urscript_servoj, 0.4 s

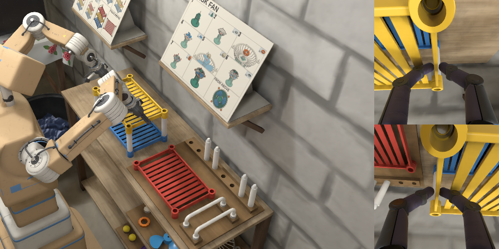R joints 122 5 -113 85 -68 2 79, 537 -105 172, 49 0 -87, -2 100 -1, 7, tips 0 -12 146, 0 11 146. L joints 124 21 -113 96 -68 -2 76, 534 197 173, 49 2 -87, -2 100 1, 7, tips 0 12 146, 0 -12 146. Torso joints 408. Base. Camera -207 -1392 1528, 44 59 -68, 82 -57 4
servoj([2.1365, 0.0853, -1.9659, 1.4805, -1.1806, 0.0354, 1.3791]) # right
rq_move(242) # right
set_thumb([0.000, -0.012, 0.146]) # right
set_index([0.000, 0.011, 0.146]) # right
servoj([2.1574, 0.3692, -1.9801, 1.6835, -1.1829, -0.0337, 1.3188]) # left
rq_move(241) # left
set_thumb([0.000, 0.012, 0.146]) # left
set_index([0.000, -0.012, 0.146]) # left
set_torso([0.408])
set_base([0.000, 0.000, 0.0000])

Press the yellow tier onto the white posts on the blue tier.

servoj([2.1543, 0.0822, -1.9551, 1.4710, -1.1944, 0.0548, 1.3729]) # right
rq_move(216) # right
set_thumb([0.000, -0.017, 0.146]) # right
set_index([0.000, 0.020, 0.147]) # right
servoj([2.1785, 0.3636, -1.9688, 1.6678, -1.1988, -0.0063, 1.3104]) # left
rq_move(219) # left
set_thumb([0.000, 0.017, 0.146]) # left
set_index([0.000, -0.018, 0.146]) # left
